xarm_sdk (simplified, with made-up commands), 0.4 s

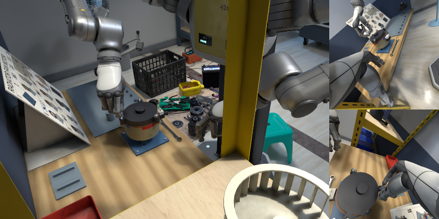R 588 14 120, 0 0 -100, 71 70 0, 0, tips 18 42 122, 19 61 123, 7 48 70, -11 45 62. L 428 265 67, 0 0 -100, -56 83 0, 104, tips 9 10 133, 26 -112 134, 7 -112 135, -11 -43 71. Base. Camera 901 583 553, -53 -63 -56, -72 69 -8
right.set_servo_cartesian([588.0, 13.8, 120.0, 179.8, 0.0, 134.8])
right.set_gripper_position(0)
right.move_thumb(18.2, 41.7, 122.2)
right.move_index(19.5, 61.2, 123.4)
right.move_middle(7.1, 48.1, 69.6)
right.move_ring(-10.9, 45.4, 62.1)
left.set_servo_cartesian([428.5, 265.4, 67.2, 180.0, -0.3, -145.7])
left.set_gripper_position(850)
left.move_thumb(8.8, 10.1, 132.8)
left.move_index(26.1, -112.0, 134.5)
left.move_middle(6.8, -112.4, 135.1)
left.move_ring(-10.6, -43.3, 71.2)
base.move(0.0, 0.0, 0.0)

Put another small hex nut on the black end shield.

right.set_servo_cartesian([587.4, 12.7, 118.1, 179.8, 0.0, 134.8])
right.move_thumb(19.0, 46.0, 120.9)
right.move_index(20.1, 56.7, 121.4)
right.move_middle(7.1, 48.1, 69.5)
left.set_gripper_position(845)
left.move_thumb(8.4, 10.3, 133.4)
left.move_index(26.1, -112.1, 134.5)
left.move_middle(7.2, -113.2, 135.5)
left.move_ring(-10.6, -43.3, 71.3)
